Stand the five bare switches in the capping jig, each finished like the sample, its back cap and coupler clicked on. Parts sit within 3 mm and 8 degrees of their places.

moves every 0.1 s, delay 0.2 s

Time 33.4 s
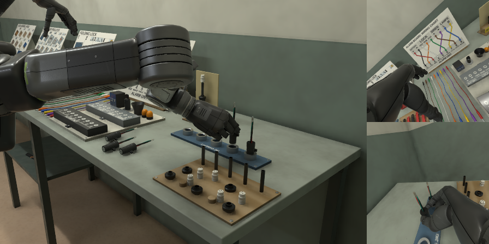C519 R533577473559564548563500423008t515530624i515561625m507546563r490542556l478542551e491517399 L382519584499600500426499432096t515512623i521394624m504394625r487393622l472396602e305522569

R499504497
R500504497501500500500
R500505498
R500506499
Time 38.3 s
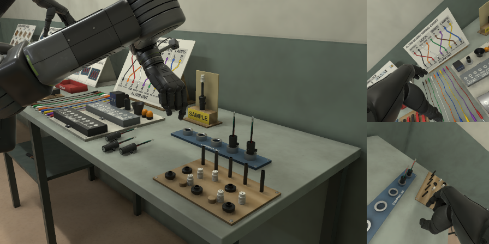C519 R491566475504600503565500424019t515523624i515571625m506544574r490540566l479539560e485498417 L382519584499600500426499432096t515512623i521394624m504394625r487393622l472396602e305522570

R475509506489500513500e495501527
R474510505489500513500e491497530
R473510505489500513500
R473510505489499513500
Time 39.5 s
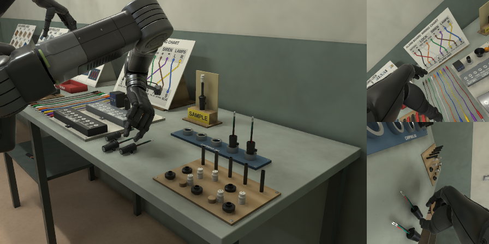C519 R462585480458582461567499426019t515523624i515571625m506544574r490540566l479539560e479505450 L382519584499600500426499432096t515512623i521394624m504394625r487393622l472396602e305522570

R499508499
hold
hold
hold
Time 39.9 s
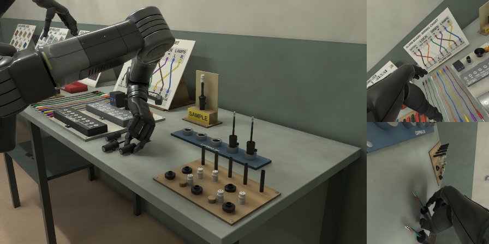C519 R462591480457581461567500426019t515523624i515571625m506544574r490540566l479539560e479511452 L382519584499600500426499432096t515512623i521394624m504394625r487393622l472396602e305522570

hold
R500500499
Rt500505500i500494500
hold
Rt500505500i500494500
Rt500504500i500494500
Rt500504500i501494500
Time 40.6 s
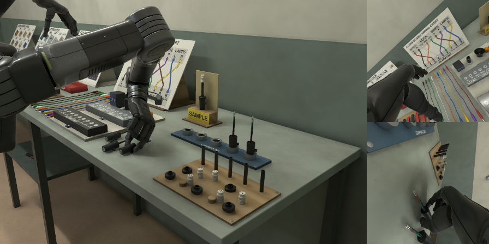C519 R462591480457582461567500426014t515527624i515567626m506544574r490540566l479539560e479511452 L382519584499600500426499432096t515512623i521394624m504394625r487393622l472396602e305522570

Rt500500499i500498500
Rt501509497i502490496m500500499r500500499l500501499
Rt502519494i503481493m500500497r500500497l501500497
Rt503526491i505475489l501500497
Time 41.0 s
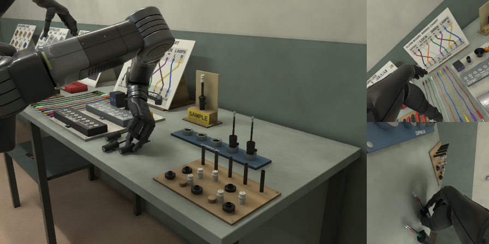C519 R462591480457582461567500426010t515529625i515563626m506544574r490540566l479539560e479511452 L382519584499600500426499432096t515512623i521394624m504394625r487393622l472396602e305522570

Ri504477490m500500497r500500497l501501497
Ri504476490m500500497r500500497l501501497
Rm500500497
Rm500500497r500500497l500500498
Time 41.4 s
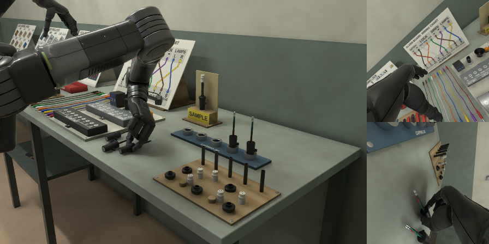C519 R462591480457582461567500426008t515530624i515561625m506544571r490540563l479539556e479511452 L382519584499600500426499432096t515512623i521394624m504394625r487393622l472396602e305522570

Rt508524491m500500497l500500498
Rt513524491i490481491m500500497r500501497l500500498
Rt512518494i490486493r500500498
Rt505506499i495493498m500500501r500500501l500500501
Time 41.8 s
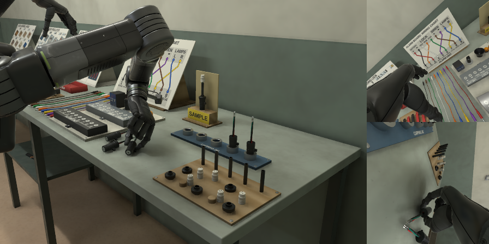C519 R462590480457582461567499426002t507533623i530555624m506544567r490540560l479540554e479511452 L382519584499600500426500432096t515512623i521394624m504394625r487393622l472396602e305522570

Rt500501500i506497499m500500502
Rt498501499i509497499
Rt499501499i506500499
Rt500500499
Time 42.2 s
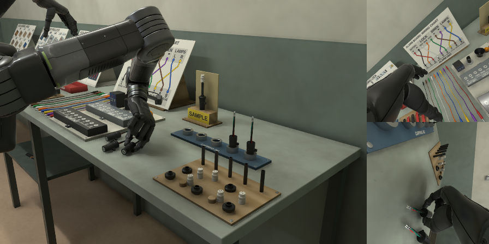C519 R462591480457581461567499426007t509529624i525558625m506544567r490540559l479540553e479511452 L382519584499600500426499432096t515512623i521394624m504394625r487393622l472396602e305522570

Rt503493500i501511502m500500502r500500502l500500502
Rt506490501i495521503m500500504l500499504
Rt509490501i489527503m500500505r500499503
Rt505496501i485527501m500500504r500500502
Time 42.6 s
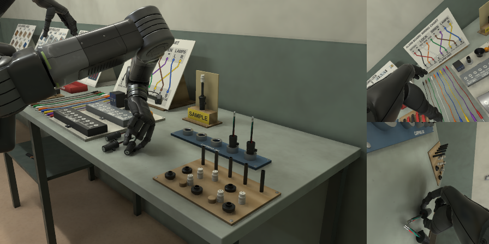C519 R462591480457582461567499426008t507526623i528555623m506544568r490540560l479540554e479511452 L382519584499600500426499432096t515512623i521394624m504394625r487393622l472396602e305522570

Ri483519499m500500503r500500502l500500502
Rt500501500i493501499r500500502
Rt500501500i502491500r500500502
Ri503488500r500500502
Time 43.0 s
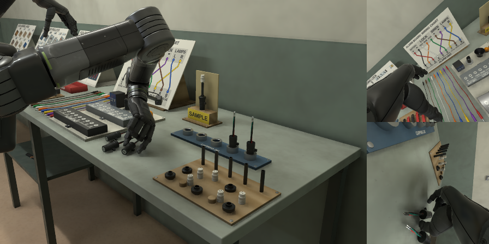C519 R462591480457582461567500426032t515518624i512585625m506544573r490540563l478539558e479511452 L382519584499600500426499432096t515512623i521394624m504394625r487393622l472396602e305522570

hold
hold
hold
hold
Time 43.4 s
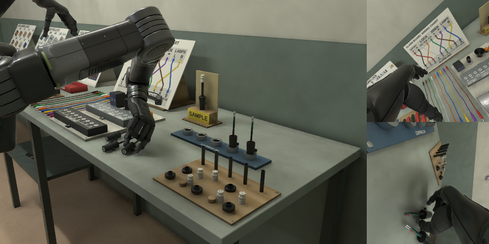C519 R462591480457582461567500426026t515519624i515576625m506544574r490540566l478539559e479511452 L382519584499600500426500432096t515512623i521394624m504394625r487393622l472396602e305522570

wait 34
R501495499
R501491499e498494500
R501487499
R500486499
R499488499
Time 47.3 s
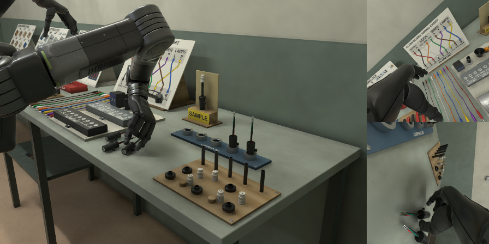C519 R462589480457582461567500426026t515519624i515575625m506544574r490540566l478539559e479510452 L382519584499600500426499432096t515512623i521394624m504394625r487393622l472396602e305522570

R499492499
R500495498
hold
R500499499
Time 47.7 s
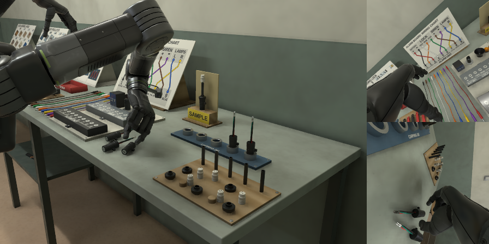C519 R462585480457582461567500426026t515519624i515575625m506544574r490540566l478539559e479507451 L382519584499600500426499432096t515512623i521394624m504394625r487393622l472396602e305522570

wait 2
R499499499500497500500t500503500i500496500
R499499500500493500500
R498499501500488500500t500503500i500496500
R497500502500485500500t500501500i500499500
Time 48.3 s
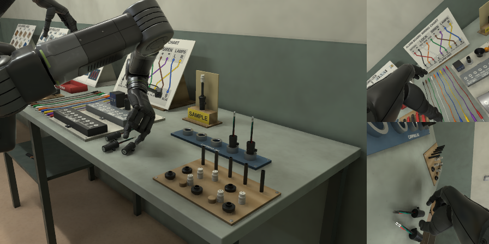C519 R462585480457581461568500427025t515519624i515574625m506544574r490540566l478539559e479507451 L382519584499600500426499432096t515512623i521394624m504394625r487393622l472396602e305522570

R497500503500484500500t501509498i501491498m500500499r500500498l501500499
R498500503500484500500t500501500i500499500m500500501r499500500l501500501e493495508
R498499502501484500500t501509499i501492499m500500499r500500499l500500499
R498500501500484500500t499497501i499504501m500500501r500500501l500500501
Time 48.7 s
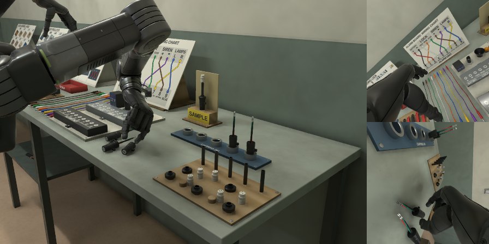C519 R461585481466581453581500441018t515524624i516569625m507544574r490540566l479539559e477506454 L382519584499600500426499432096t515512623i521394624m504394625r487393622l472396602e305522570

R498505501500487500500i499503501
R498512501500492500500
R499515500501496500500
R500512499
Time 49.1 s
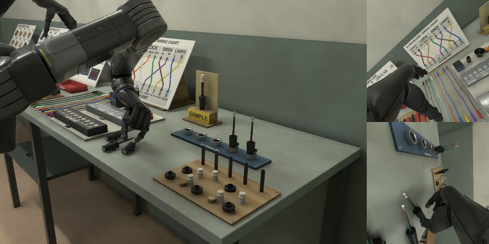C519 R461586482477581447592500460016t515525624i515568625m507544574r490540566l479539559e475505456 L382519584499600500426500432096t515512623i521394624m504394625r487393622l472396602e306523570

R499507498
hold
hold
hold
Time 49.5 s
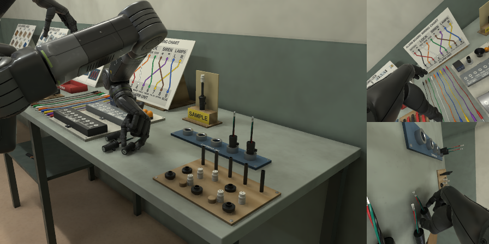C519 R461591482479581446593500463018t515524624i515570626m507544574r490540566l479539560e475508458 L382519584499600500426499432096t515512623i521394624m504394625r487393622l472396602e306523570

Rt500505500i500495500
hold
Rt500505500i500494500
Rt500504500i500494500
Rt500504500i501494500
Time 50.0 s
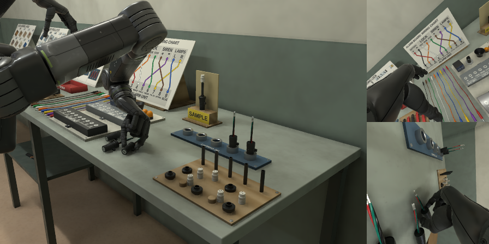C519 R461591482479582446593500463013t515527624i515566626m507544574r490540566l479539560e475508458 L382519584499600500426499432096t515512623i521394624m504394625r487393622l472396602e306523570

Rt500501499i500497499
Rt501506498i501493497m500500498r500500499l500500499
Rt501510497i501490496m500500497r500500497l501500497
Rm500500497
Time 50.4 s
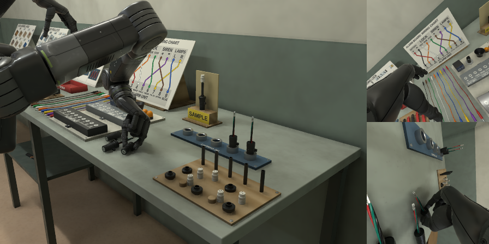C519 R461591482479582446593500463010t515529625i515563626m507544574r490540566l479539560e475508458 L382519584499600500426499432096t515512623i521394624m504394625r487393622l472396602e306523570

Ri501492498m500500497r500500497l501500497
Rm500500497r500500497l500500497
Rm500500497r500500497
hold
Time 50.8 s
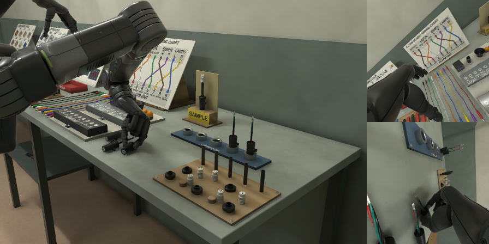C519 R461591482479582446593500463009t515529624i515562625m507544571r490540563l479539557e475508458 L382519584499600500426499432096t515512623i521394624m504394625r487393622l472396602e306523570

Rm500500497r500501497l500501498
hold
R501499499
R501499498m500500497r500501498l500501498
hold
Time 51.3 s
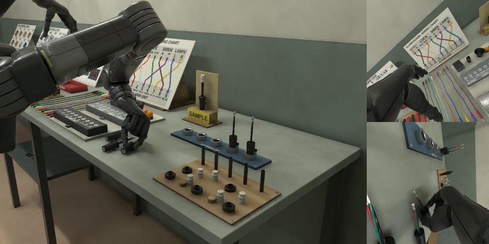C519 R461591482479582446593500463009t515530624i515562625m507544567r490541558l479540553e475508458 L382519584499600500426499432096t515512623i521394624m504394625r487393622l472396602e306523570

hold
Rm500501498r499501499l500501499
hold
R500498499
R500490499
R500480499
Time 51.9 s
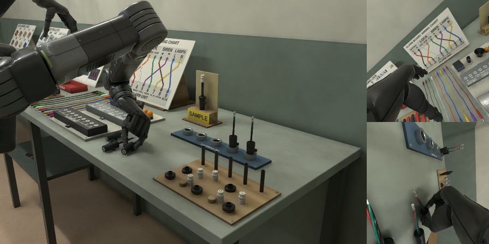C519 R461591482479582446593500463009t515530624i515562625m507545563r490542556l478542551e475508458 L382519584499600500426499432096t515512623i521394624m504394625r487393622l472396602e306523570

R503469499502501498500
R507463498505502496500e498475485
R512469498509503494500
R516481498512504492500
